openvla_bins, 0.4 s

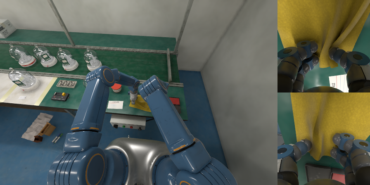R 161 104 924, -1 67 74, 9 -74 67, 34, tips 0 -32 115, 16 24 116, -16 24 116. L -40 61 954, -1 61 79, -10 79 -60, 17, tips 0 20 114, 15 -19 116, -15 -20 116. Camera 849, 0 -56 -83

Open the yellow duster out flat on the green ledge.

128 126 129 118 127 128 56 128 130 127 128 126 127 128 126 127 128 128 128 128 128 128 38 128 128 128 128 128 128 128 128 128
